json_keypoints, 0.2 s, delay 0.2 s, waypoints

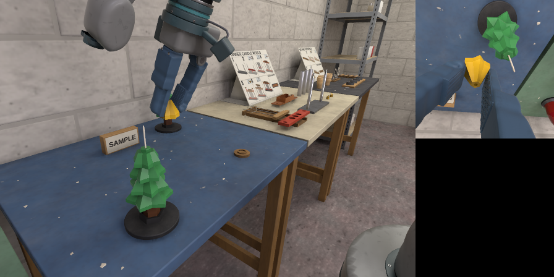R 438 252 1017, 31 20 -93, -17 97 15, 26. Camera 66 435 1125, 73 -56 -38, -61 -79 1
{"arm": {"points": [400.9, 228.1, 1128.3, 441.7, 229.6, 1013.2, 433.8, 274.1, 1020.1]}}

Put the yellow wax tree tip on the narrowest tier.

{"arm": {"points": [394.1, 281.0, 1136.7, 434.4, 287.7, 1021.9, 424.7, 328.8, 1028.8]}}
